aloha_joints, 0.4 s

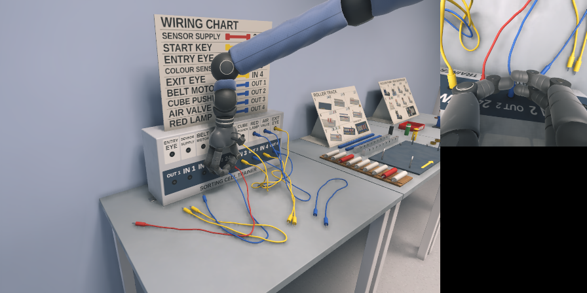R joints 80 43 -106 87 -65 -9 53, 800 -334 76, 4 -1 -100, 17 99 -1, 0, tips 0 -11 159, 15 4 159, -15 11 161. Torso joints 846. Base. Camera 294 329 493, 58 -74 -36, -79 -61 -1
[1.389, 0.748, -1.857, 1.510, -1.134, -0.150, 0.928, 0.00, 0.000, -0.011, 0.159, 0.015, 0.004, 0.159, -0.015, 0.011, 0.161, 0.846, 0.000, 0.000, 0.000]

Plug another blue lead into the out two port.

[1.390, 0.751, -1.854, 1.514, -1.135, -0.153, 0.932, 0.07, 0.000, -0.019, 0.159, 0.015, 0.017, 0.160, -0.015, 0.017, 0.160, 0.846, 0.000, 0.000, 0.000]
